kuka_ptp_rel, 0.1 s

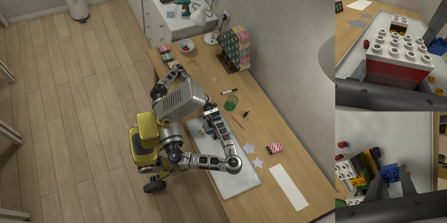R joints 106 28 -95 121 -80 85 -6, 333 -56 90, 6 1 -100, -99 -15 -6, 31. L joints 63 50 -86 114 122 -19 122, 402 -10 41, 14 -94 -31, -99 -15 0, 64. Torso joints 230. Base. Camera -115 -569 1454, 14 46 -88, 97 -24 2

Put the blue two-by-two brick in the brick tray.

R: PTP_REL {A1 -0.98, A2 -0.39, A3 -1.89, A4 -0.12, A5 -0.98, A6 -1.30, A7 0.05}
R: GRIP(0.0)
L: PTP_REL {A1 -0.15, A2 0.03, A3 0.10, A4 -0.02, A5 0.07, A6 -0.03, A7 -0.17}
L: GRIP(53.4)
